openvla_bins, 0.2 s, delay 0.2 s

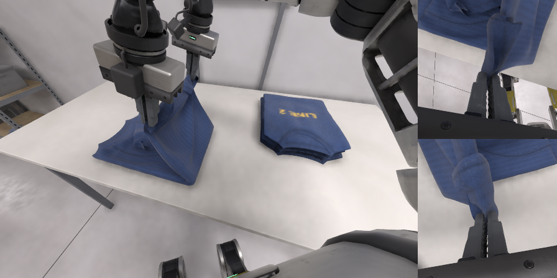R -56 -206 441, -21 57 79, -94 -35 0, 4. L -120 -42 281, -23 62 74, 93 36 -1, 5. Base. Head -14 46. Camera 404, 0 -70 -72

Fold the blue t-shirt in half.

127 128 129 128 128 128 0 127 129 129 128 128 128 0 128 128 128 128 128
